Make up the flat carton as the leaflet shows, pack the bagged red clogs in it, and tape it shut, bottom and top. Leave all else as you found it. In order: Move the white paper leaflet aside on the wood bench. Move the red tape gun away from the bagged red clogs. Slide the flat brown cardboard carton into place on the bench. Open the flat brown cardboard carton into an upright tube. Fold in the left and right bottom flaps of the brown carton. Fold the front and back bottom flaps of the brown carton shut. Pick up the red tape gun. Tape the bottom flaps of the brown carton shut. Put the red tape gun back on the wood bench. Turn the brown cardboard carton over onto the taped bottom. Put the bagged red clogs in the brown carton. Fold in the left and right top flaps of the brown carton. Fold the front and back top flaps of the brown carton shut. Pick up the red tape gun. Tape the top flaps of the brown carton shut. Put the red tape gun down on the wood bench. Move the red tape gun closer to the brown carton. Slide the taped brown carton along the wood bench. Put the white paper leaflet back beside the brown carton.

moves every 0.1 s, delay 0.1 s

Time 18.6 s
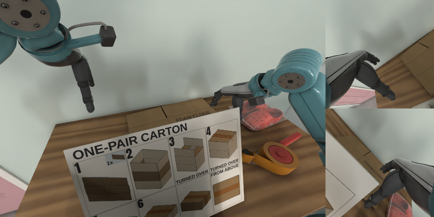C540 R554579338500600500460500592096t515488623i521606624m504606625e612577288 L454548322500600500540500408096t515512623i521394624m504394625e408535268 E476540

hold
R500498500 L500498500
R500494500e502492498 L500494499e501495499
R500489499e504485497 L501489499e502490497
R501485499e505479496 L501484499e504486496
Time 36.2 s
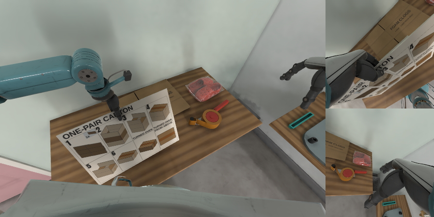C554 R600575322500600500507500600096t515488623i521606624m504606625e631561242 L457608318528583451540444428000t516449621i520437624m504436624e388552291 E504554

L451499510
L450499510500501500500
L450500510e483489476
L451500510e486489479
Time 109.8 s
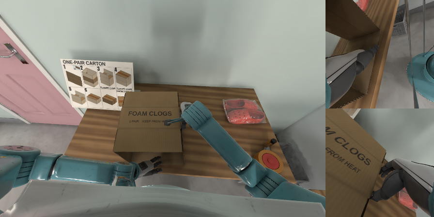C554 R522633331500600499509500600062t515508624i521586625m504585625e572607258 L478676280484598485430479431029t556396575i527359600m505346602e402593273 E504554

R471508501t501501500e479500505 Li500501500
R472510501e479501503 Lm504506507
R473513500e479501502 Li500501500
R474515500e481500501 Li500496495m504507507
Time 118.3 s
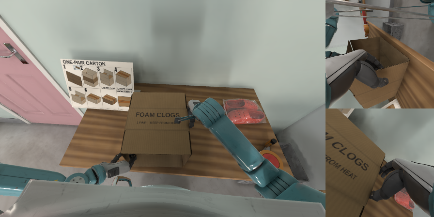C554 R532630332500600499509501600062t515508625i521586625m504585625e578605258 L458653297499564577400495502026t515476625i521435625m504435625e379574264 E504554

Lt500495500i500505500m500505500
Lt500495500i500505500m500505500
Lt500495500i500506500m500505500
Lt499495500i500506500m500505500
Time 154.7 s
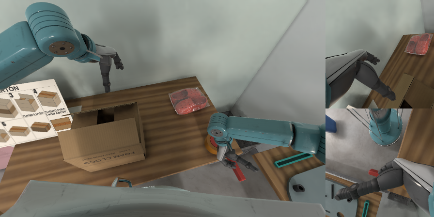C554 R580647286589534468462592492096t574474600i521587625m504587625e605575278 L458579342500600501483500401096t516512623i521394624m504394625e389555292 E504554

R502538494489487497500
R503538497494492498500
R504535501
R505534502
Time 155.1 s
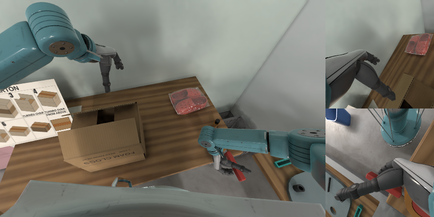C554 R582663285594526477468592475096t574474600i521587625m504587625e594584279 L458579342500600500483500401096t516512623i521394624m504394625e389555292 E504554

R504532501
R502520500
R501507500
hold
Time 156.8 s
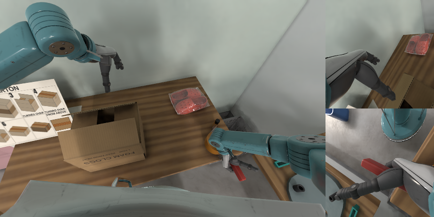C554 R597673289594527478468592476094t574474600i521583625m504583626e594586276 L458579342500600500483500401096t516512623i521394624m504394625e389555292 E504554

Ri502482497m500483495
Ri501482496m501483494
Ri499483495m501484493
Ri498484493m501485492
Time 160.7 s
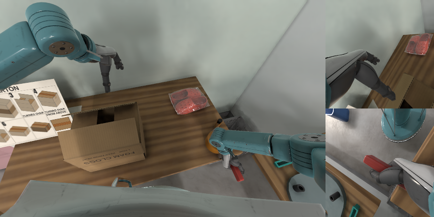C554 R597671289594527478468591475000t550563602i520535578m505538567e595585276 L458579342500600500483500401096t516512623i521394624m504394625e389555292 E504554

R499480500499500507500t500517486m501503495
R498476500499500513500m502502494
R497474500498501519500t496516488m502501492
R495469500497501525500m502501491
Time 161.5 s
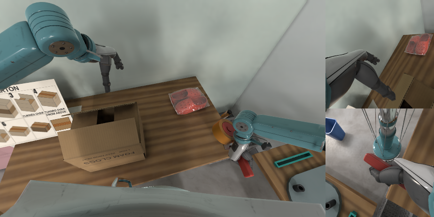C554 R591652289571564472430569479000t555566598i521536578m506539566e616569269 L458579342500600501483501401096t516512623i521394624m504394625e389555292 E504554

R485492516516525507500
R485492517516525508500
R486491517515525508500
R487490519514525509500
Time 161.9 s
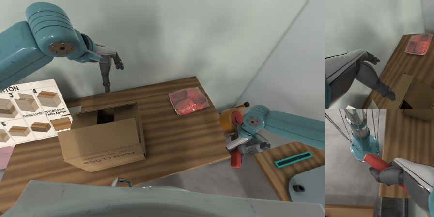C554 R585649296553577463424562520000t556566597i521537578m506538566e621566264 L458579342500600500483500401096t516512623i521394624m504394625e389555292 E504554

R487488522514524510500e510491489
R488486523513524510500e509490490
R490483524513524511500
R491481524513524511500
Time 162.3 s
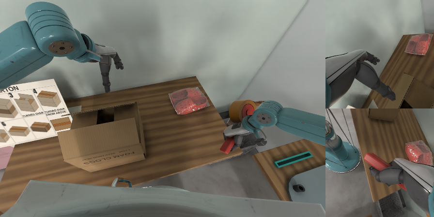C554 R578645305528589463431545557000t556566597i521537578m507538566e624563260 L458579342500600500483500401096t516512623i521394624m504394625e389555292 E504554

R492480524512524512500
R494477526511524513500
R496474527511523514500
R497471526511522515500
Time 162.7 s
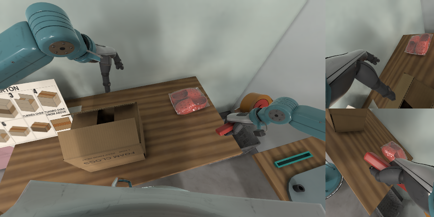C554 R574636316498596473450523584000t556567597i521536578m507538566e627561255 L458579342500600500483500401096t516512623i521394624m504394625e389555292 E504554

R497469526511521516500
R498467526511521516500
R499465525510520517500
R501462524510519518500
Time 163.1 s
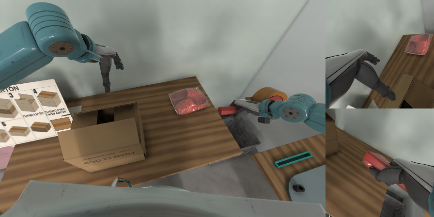C554 R572623328468594492477500597000t556567597i521536578m507538567e630558250 L458579342500600500483500401096t516512623i521394624m504394625e389555292 E504554

R502460523510518519500
R504458521509516521500
R505456520509515522500
R507454518509514522500
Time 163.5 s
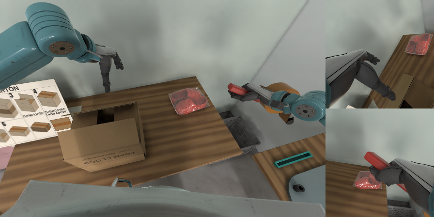C554 R572605339441579516505484599000t556567596i521536578m507538567e632555245 L458579342500600500483500401096t516512623i521394624m504394625e389555292 E504554

R507456514509511521500
R504471507506506513500
R502489502
hold
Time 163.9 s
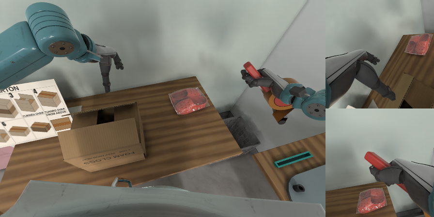C554 R573590344426559532523478595000t556567596i521536578m507538566e633553242 L458579342500600500483500401096t516512623i521394624m504394625e389555292 E504554

hold
hold
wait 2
R501500500
hold
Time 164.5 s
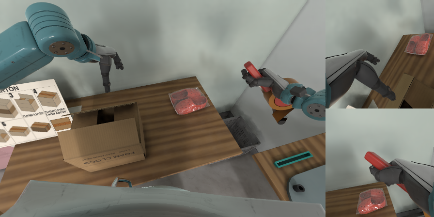C554 R573590344426559532523477595000t556568596i521536578m507538566e633553242 L458579342500600500483500401096t516512623i521394624m504394625e389555292 E504554

hold
R504478503503503509500
R508457505507506520500
R509447504509505524500
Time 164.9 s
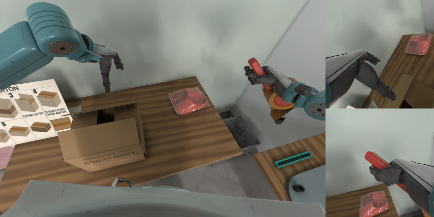C554 R574584345421550536528477593000t556568596i521536578m507538566e633553241 L458579342500600500483500401096t516512623i521394624m504394625e389555291 E504554

R508446501509503525500
R508446497509500526500
R509448492509498526500
R508450487509495525500
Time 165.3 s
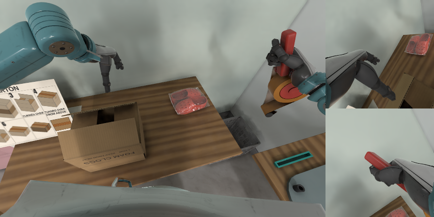C554 R577560345410510543540478589000t556568596i521536578m507537566e634548238 L458579342500600500483500401096t516512623i521394624m504394625e389555292 E504554

R507452483509493524500
R506456479509490524500
R505463477508488522500
R503478484505491513500
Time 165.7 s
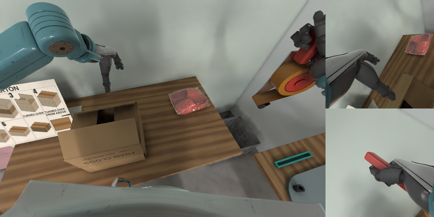C554 R580539337410471531537480591000t556568596i521536578m507537565e635544235 L458579342500600500483500401096t516512623i521394624m504394625e389555292 E504554

hold
R500499499
hold
hold
hold
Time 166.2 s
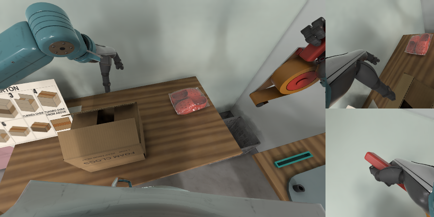C554 R581535334411463525534480592000t556568596i521536578m507537565e635543234 L458579342500600500483500401096t516512623i521394624m504394625e389555292 E504554

R498499500
R498498500
hold
R499499500500500498500
hold
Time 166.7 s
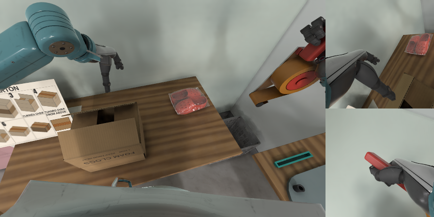C554 R581535334411463525534480592000t556568596i521536578m507537565e635544234 L458579342500600500483500401096t516512623i521394624m504394625e389555292 E504554

hold
R500499499 B499502500
B498508499
B495517498
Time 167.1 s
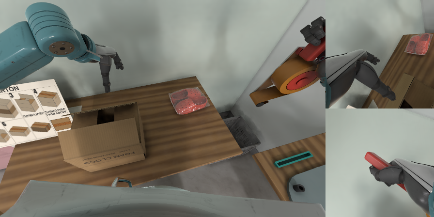C554 R581535334410463525534480592000t556568596i521536578m507537565e635543234 L458579342500600500483500401096t516512623i521394624m504394625e389555291 E504554

B493526497
B491534496
B489541495
B486548494
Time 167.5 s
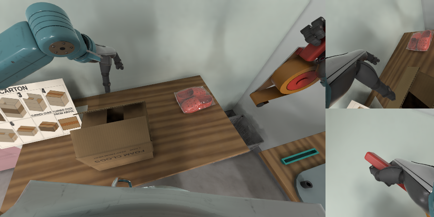C554 R581535334410464525534480592000t556568596i521536578m507537565e637543235 L458579342500600500483500401096t516512623i521394624m504394625e391555292 E504554

B485554494
B484558493
B483562493
B482564492
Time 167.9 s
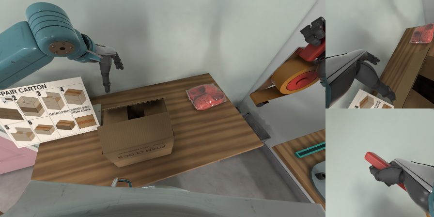C554 R581535334410464525534480592000t556568596i521536578m507537565e639543235 L458579342500600500483500401096t516512623i521394624m504394625e392555292 E504554

B482566492
B482566492
B482565493
B483562493
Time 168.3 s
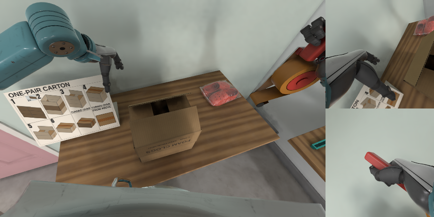C554 R581535334410464525534480592000t556568596i521536578m507537565e639543235 L458579342500600500483500401096t516512623i521394624m504394625e392555292 E504554

B484559493
B485554493
B487549494
B488543495
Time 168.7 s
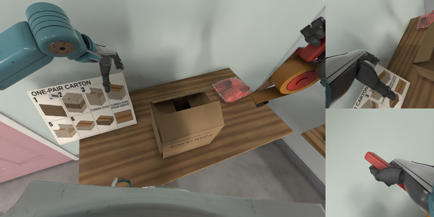C554 R581535334410464525534480592000t556568596i521536578m507537565e638543235 L458579342500600500483500401096t516512623i521394624m504394625e392555292 E504554

B490535496
L501500500 B492527497
B495519498
B497511498
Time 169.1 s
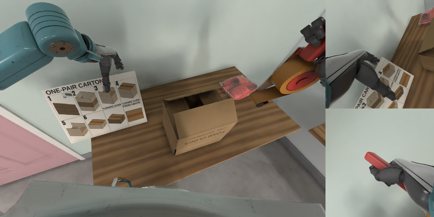C554 R581535334410464525534480592000t556568596i521536578m507537565e637543235 L458579342500600501483501401096t516512623i521394624m504394625e390555292 E504554

hold
hold
hold
hold
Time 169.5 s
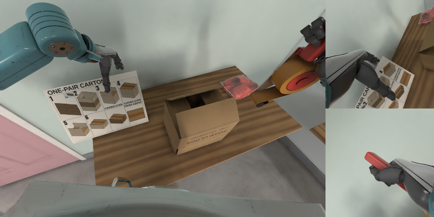C554 R581535334410463525534480592000t556568596i521536578m507537565e635543234 L458579342500600500483500401096t516512623i521394624m504394625e388555292 E504554

hold
hold
R500499500
hold
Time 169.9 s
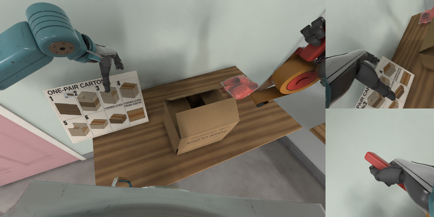C554 R581535334410464525534480592000t556568596i521536578m507537565e635543234 L458579342500600500483500401096t516512623i521394624m504394625e389555292 E504554

hold
hold
R499497500 L500498500
R500491499e500494499 L500491499e504502500
R500482499e500488498 L500482499e508501499
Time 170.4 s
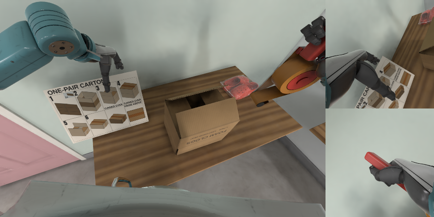C554 R581534334410463525534480592000t556568596i521536578m507537565e635544234 L458579342500600500483500401096t516512623i521394624m504394625e389555292 E504554

R499476499e499482498 L500477499e509495499
R499475499e499481498 L499476500e509492499
R500477500e499483499 L499479500e508492499
R500484501e499486499 L500485500e507494497
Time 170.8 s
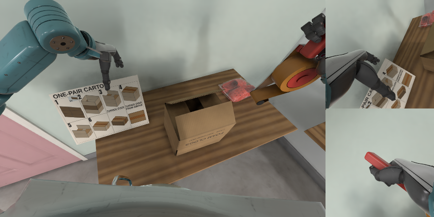C554 R581534335410464525534480592000t556568596i521536578m507537565e635547235 L458578344500600501483501401096t516512623i521394624m504394625e392562293 E504554

Le507501498
hold
hold
hold
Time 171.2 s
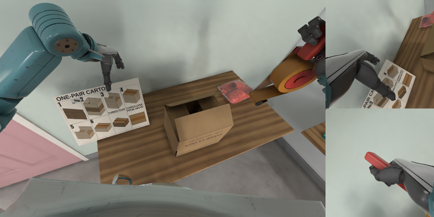C554 R581535336410464525534480592000t556568596i521536578m507537565e635548235 L458580344500600500483500401096t516512623i521394624m504394625e395566293 E504554

L500499500
R500500500 L503500499t500497501i500502501m500503500
R503508507500498499500 L519506497500499500500t500495501i500505501m500505500
R505517514500496500500 L537512494500498500500
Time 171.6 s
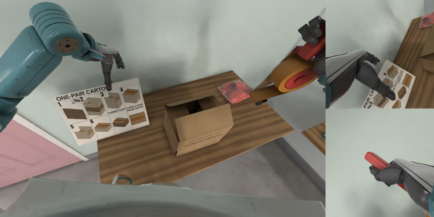C554 R581536337410464525534480592000t556568596i521536578m507537565e635548236 L459580344500600501483501401096t516511623i521395625m504395625e395566293 E504554

R507523518500495500500 L547517493500497500500t499495501i500505500m500505500
R507524518500495500500 L548518492500497500500t499495501i500503501m500501500
R506523516501495500500 L547519491500497500500t500487502i500507501m500504500
R504523516500495499500 L546519491500497500500t500498500i500501500m500501500
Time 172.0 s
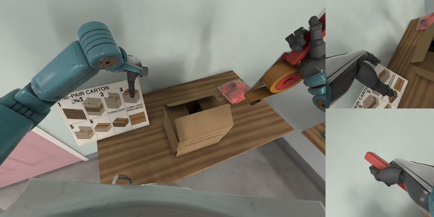C554 R584545343409462518527480594000t556568596i521536578m507537565e632557242 L478587341500600500487500401089t515505625i521401626m504400625e409571299 E504554

R504523517500496499500 L545519492500497500500t500494501i500505500m500503500
R505522517500496500500 L546519492500497500500t500506499i500496499m500501500
R505522517500495500500 L547519492500497499500m499500500e540505505
R504521517500495499500 L547518491500497499500m500499500e536495508
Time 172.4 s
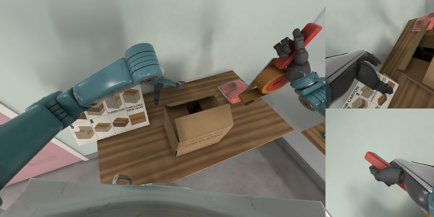C554 R586556350409461511520480596000t556568596i521536578m507537565e627565252 L498596337500600500492500400083t515501625i521404626m504402625e427576303 E504554

R504522517501496499500 L546518491501498500500i500499500e534485510
R504524515501496500500 L544520492501498500500e533483509
R502526512500496500500 L533527494500498499500e525495502
R500527509 L520535496e515509495
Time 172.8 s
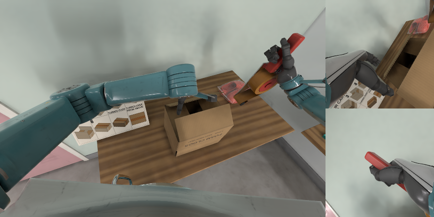C554 R588566357408460504514479597000t556568596i521536578m507537565e619570264 L517604334499600501496501400088t515505625i521402625m504401625e443571306 E504554

R497526506500499499500 L509538498e506515491
R494527503500499499500 L503536499e501515491
R493528500 L501532499e499513492
R493529499 L500530499500500500500e499512493
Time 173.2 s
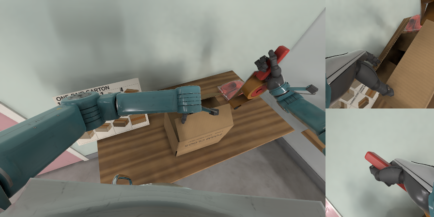C554 R587578359409460502512479597000t556568596i521536578m507537565e610575272 L521620333500600500496500400089t515505625i521401625m504401625e447576304 E504554

R493527498 L500527500e500510494
R492525498 L501526499
R494516499e466504523 L500519500
R497506500e476500518
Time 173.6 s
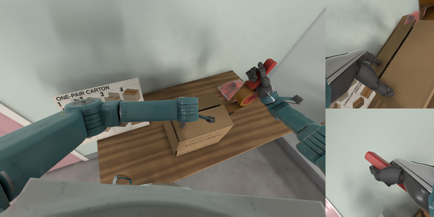C554 R584589358408460502512479597000t556568596i521536578m507537565e600580278 L522629333500600501497501400089t514505624i521402626m504402625e448580301 E504554

Re491499509
Re500500503 L499506499
Re502499502
Re502500501 Lt502500500
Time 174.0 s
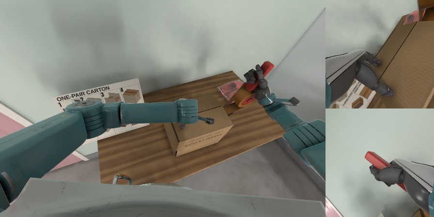C554 R583591358409460502512479597000t556568596i521536578m507537565e594581282 L522631334500600501496501400088t514505625i521402626m504402625e448581301 E504554

Re502500501
Re502500501
Re502500502 Lt503500500m500498501
R500500501501500499500e502500502
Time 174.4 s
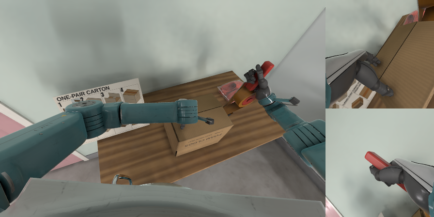C554 R583591358408460502512479597000t556568596i521536578m507537565e594581282 L522631334500600501496501400088t514504624i521402626m504402625e448581301 E504554

R500499501e499500503
R501499501500500499500 Lt503501500
hold
R500500500
